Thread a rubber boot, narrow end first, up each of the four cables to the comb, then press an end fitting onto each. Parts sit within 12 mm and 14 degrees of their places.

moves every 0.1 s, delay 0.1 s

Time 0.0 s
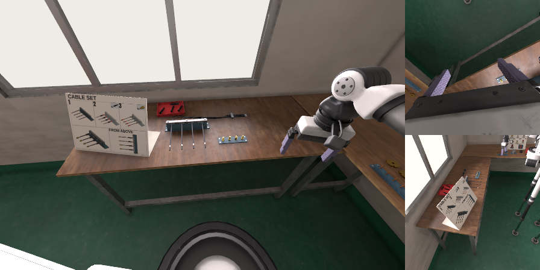C545 R579596323500600500403500523110e588549233

hold
B502499501
B508495504
B516491507
B525486511
B533481515
B540477519
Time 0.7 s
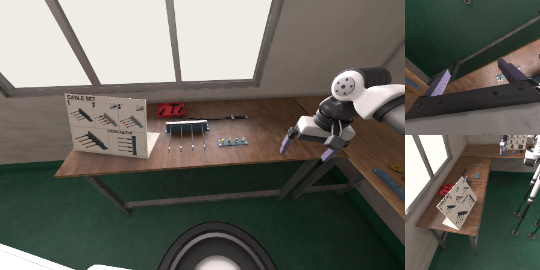C545 R579596323500600500403500523110e588549234

B546473521
B552471524
B557468526
B561466528
B564465529
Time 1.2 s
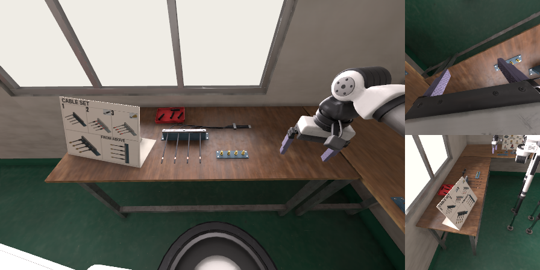C545 R579596323500600500403500523110e588549234

B565464530
B566464530
B565464529
B563465528
B559467527
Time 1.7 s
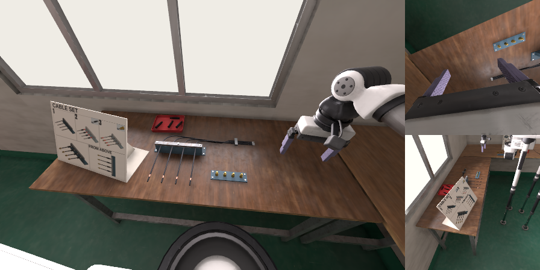C545 R579596323500600500403500523110e587549233

B555469526
B550472523
B544475520
B537479517
B530483514
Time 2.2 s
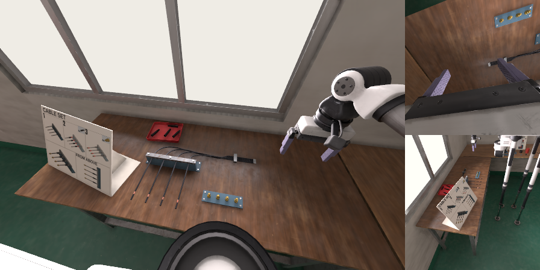C545 R579596323500600500403500523110e587549233

B522488511
B514492507
hold
hold
hold
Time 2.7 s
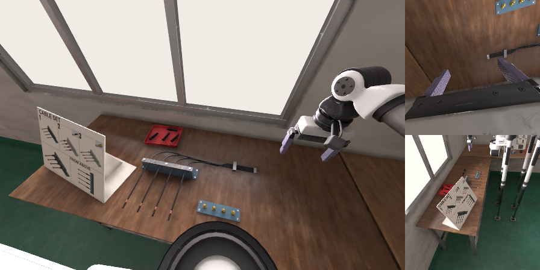C545 R579596323500600500403500523110e587549233

hold
hold
hold
hold
R489504505500494500460
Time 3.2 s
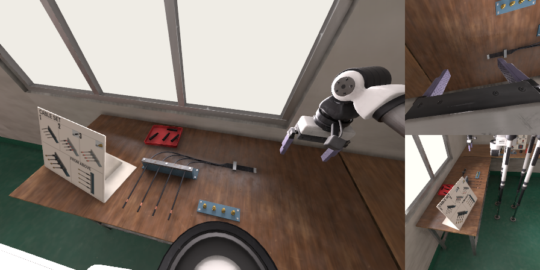C545 R579596323500600500403500523110e588549233

R477509510500487500460
R462514516500478500460e505506523
R452516519500473500500e506506530
R446518521500470500500e505507538
R445519522500470500460e504509543
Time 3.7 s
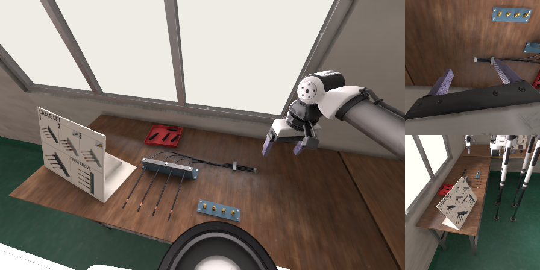C545 R563602330500600500400500491088e590551242

R446520523500469500460e502510547
R446519524500469501460e499510551
R446520523500469501500e496510552
R446521522500470500500e492511553
R446520523501469500500e487511555
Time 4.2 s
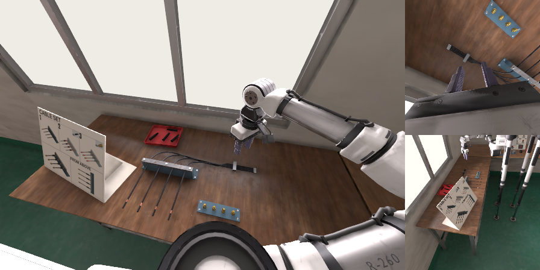C545 R535612341500600500420500441033e590556266

R446519524500469501500e483512556
R446518523500469501500e479512555
R446519521500470500500e475513554
R446520520501470500500e472513551
R446520521501469500500e468513549
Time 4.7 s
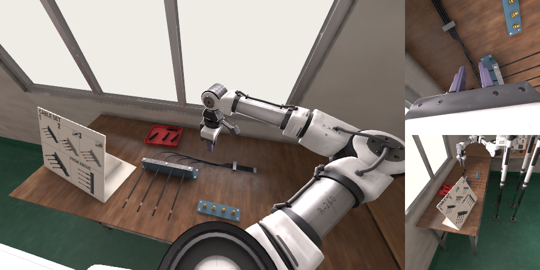C545 R508622353501600499462500408030e580561295

R445521522501469501500e464514547
R444522522500469501500e459515546
R444522522500469500500e456515543
R444522523501469500500e454516539
R447519526501469500500e453515534
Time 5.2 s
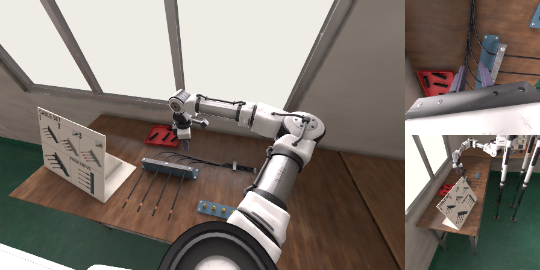C545 R480633364501600499516499401030e561568319

R451514531501468501500e452514530
R456509540500468501500e450510526
R461505548501468501500e450507522
R468501552501469500500e449505518
R473497553501470500500e450504514
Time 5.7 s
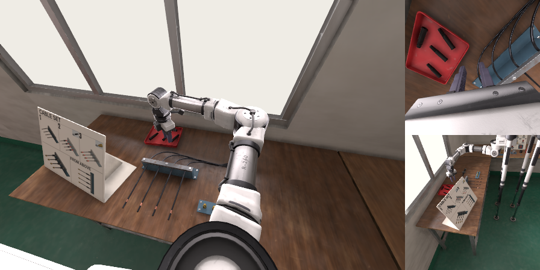C545 R457639383500600499566499425030e536575334

R479498548501474500500e453505511
R484500540501478501500e461504507
R490510528501485501500
R494517519501491500500
R498517511501496500500
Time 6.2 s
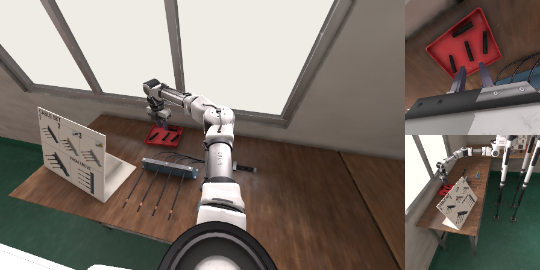C545 R447640402500600499590500456030e513577340

R500512505
R501506502
R500503501
hold
R500501501
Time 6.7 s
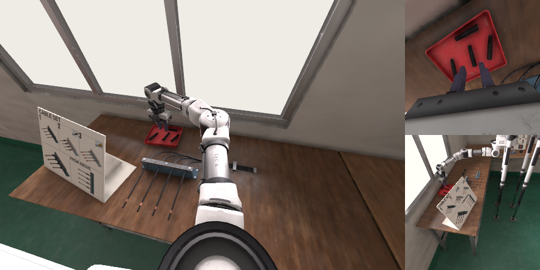C545 R447645404500600500591500458030e510581340

hold
hold
hold
R500509499500499500500
R501519498500498500500
R501528498
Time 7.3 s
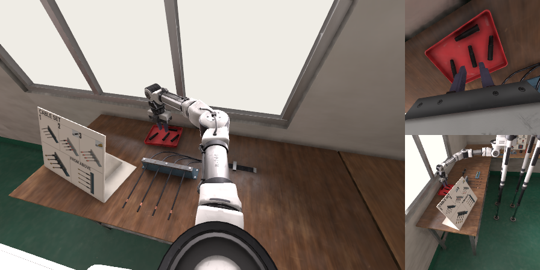C545 R447647404500600500591500459030e510581340

R501528500500499500500e499512499
R500525500e498510499
R501518501e497507500
R500513501
R500508500
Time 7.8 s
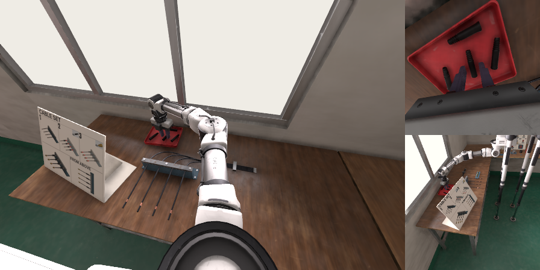C545 R447660404500600500592500460030e510588340

hold
R500501500
hold
R500500500500500500478
hold
R500500500
hold
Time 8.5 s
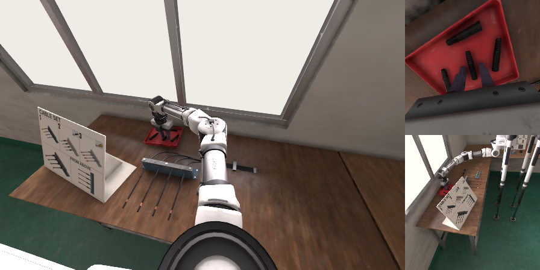C545 R447661404500600500592500460030e509589340

hold
hold
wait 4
R500488500
R500475499
R500463499
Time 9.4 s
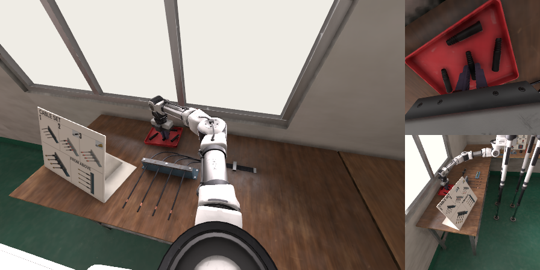C545 R447660404500600500592500460014e510588340

R501460498
R505462490499499500500e516478500
R511468480e526479497
R516480468500499500500e539485494
R519491458500498500500e545492491
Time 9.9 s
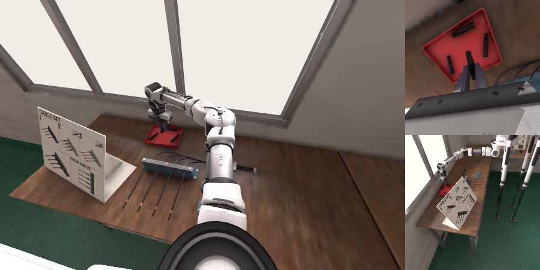C545 R449641400500600500592500460014e516578340

R521496450e548494488
R521499446499498500500e545496486
R515499443499497500500e539496486
R506500442499497500500e527497489
R492500441500497500500e514497494
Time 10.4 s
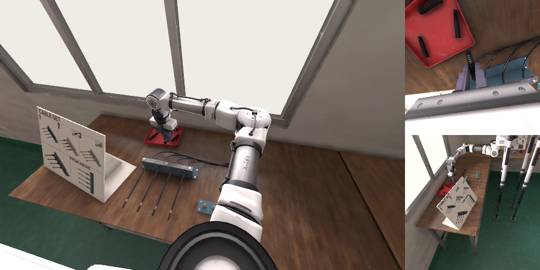C545 R458638375500600501593501464014e539575333

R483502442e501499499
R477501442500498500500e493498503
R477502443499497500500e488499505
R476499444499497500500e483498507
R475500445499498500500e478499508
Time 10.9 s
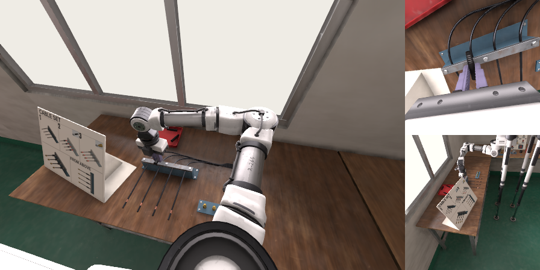C545 R452639349500600502594501467014e540573333

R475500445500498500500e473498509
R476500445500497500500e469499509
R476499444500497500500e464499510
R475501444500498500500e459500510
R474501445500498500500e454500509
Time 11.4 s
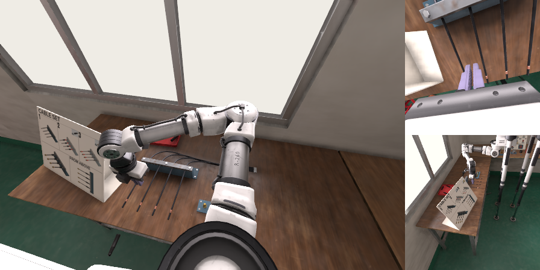C545 R438638318500600502596500472006e526572337

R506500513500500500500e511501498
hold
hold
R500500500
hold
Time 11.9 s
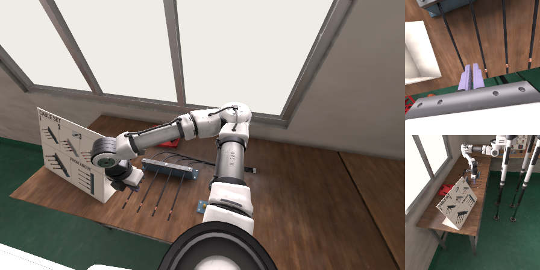C545 R437639316500600502596501473006e523573338

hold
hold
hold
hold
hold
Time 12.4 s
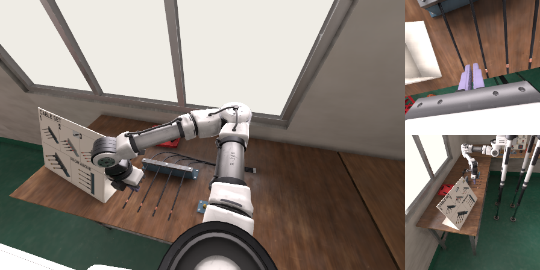C545 R437639316500600502596500473006e524573338

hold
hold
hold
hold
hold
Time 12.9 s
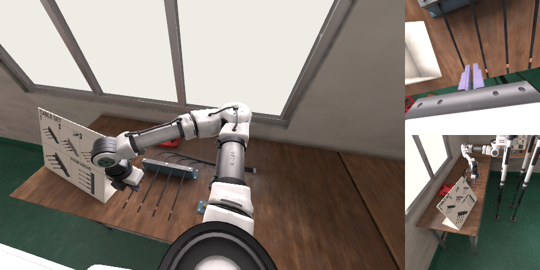C545 R437639316500600502596500473006e524573338

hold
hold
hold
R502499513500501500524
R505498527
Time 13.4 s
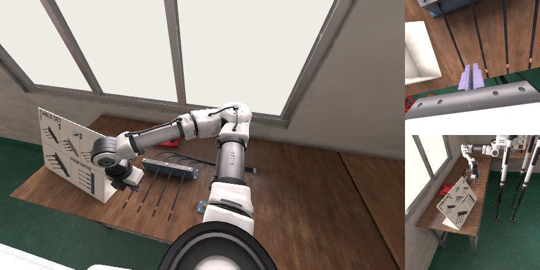C545 R437639316500600502596500473006e524573338

R508497542499501500500
R510497550499501500500e517500495
R511497555499502500500e516499495
R513497557500502500500e512499496
R512496557500502500500e507500498
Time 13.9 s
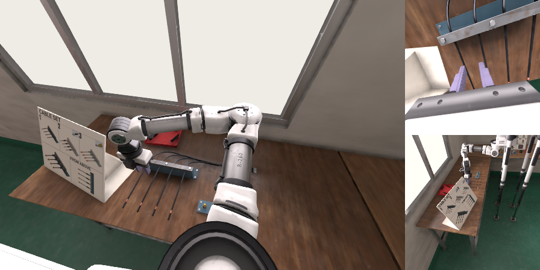C545 R441637337500600501596500470030e532572336

R511496555500502500500e504500499
R510497547e500501500
R509497537500501500500e500501500
R506498524e500500500
R502499514
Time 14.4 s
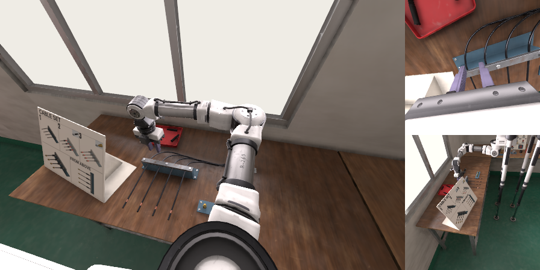C545 R447635362500600500595500468030e533573335

R500500506
hold
R500500501
hold
hold
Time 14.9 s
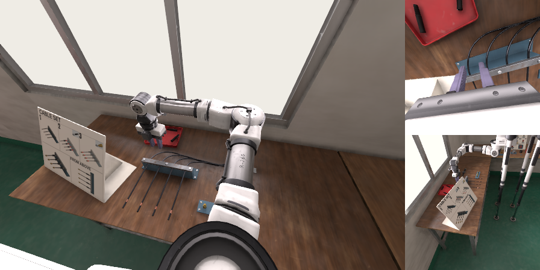C545 R448635366500600500595500468030e533573335

hold
R511502502500502500500
R523505506500504500500
R532508514500506500500
R533509522500507500500e520503492
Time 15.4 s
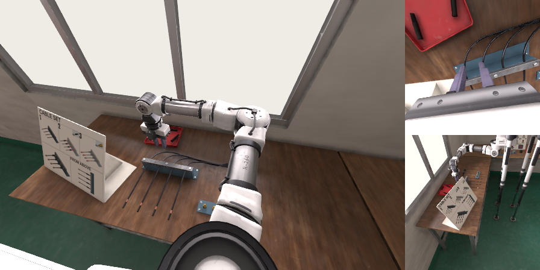C545 R454636367500600500593500464030e536574334

R525507533500509500500e508503497
R514504541500509500500e493502503
R501501547500508500500e478503509
R495501550500507500500e470503511
R493500545500507500500e468502511
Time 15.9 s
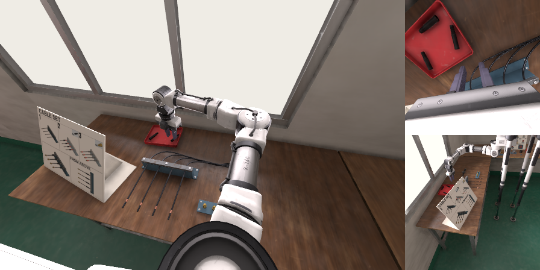C545 R462638386500600500587500451030e537576334

R494504537501506500500e473504508
R496510526501504500500e480506505
R498517517501502500500
R500516508
R499509503
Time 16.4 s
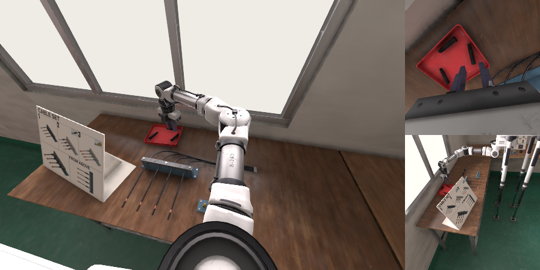C545 R460642401500600500583500445030e525577338

R500505500
hold
R501501500
R501500500
hold
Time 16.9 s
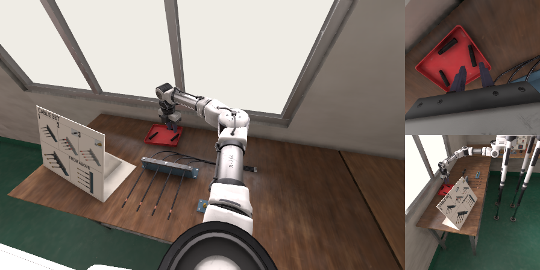C545 R460644401500600500583500445030e524579338

hold
hold
R498508497500500500496
R497518494e500506500
R496527492e500510500
R496529493500500500506e499512500
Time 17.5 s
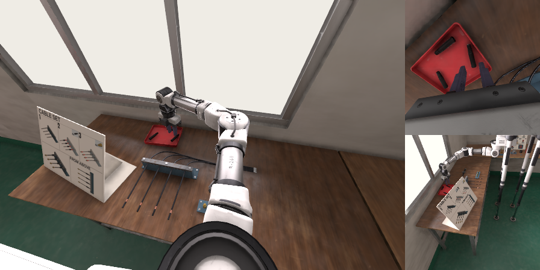C545 R460650400500600500583500445029e525582338

R498527495e499514500
R500519499e500510499
R501512500e500506499
R501508500
R500505500
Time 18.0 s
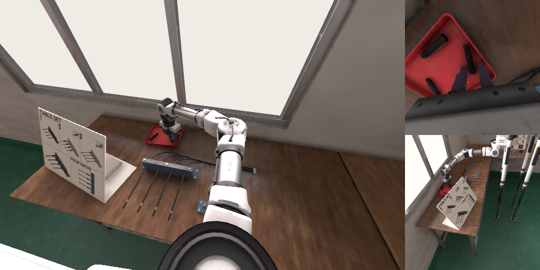C545 R459661398500600500583500445026e524588338

hold
hold
R500499500500500500482
hold
hold
hold
